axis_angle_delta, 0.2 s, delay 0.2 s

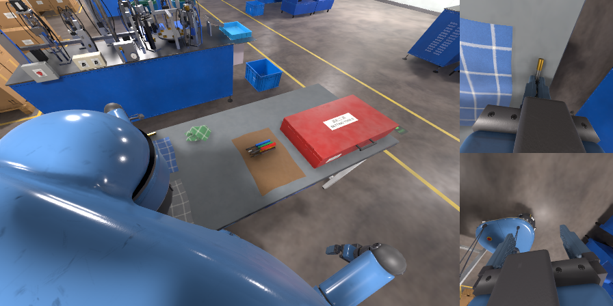R 342 -352 747, 0 0 -100, 0 -100 0, 94. L 303 831 816, 5 8 -100, 50 86 10, 7. Base. Head 32 55. Camera 91 39 1520, 49 30 -82, 53 -85 0

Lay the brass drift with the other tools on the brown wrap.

right position: 0.0 0.0 0.0
left position: 0.9 -2.1 3.1; rotation: -0.81 -0.58 0.09 0.3; gripper: 0.4
base: 0.0 0.0 0.0
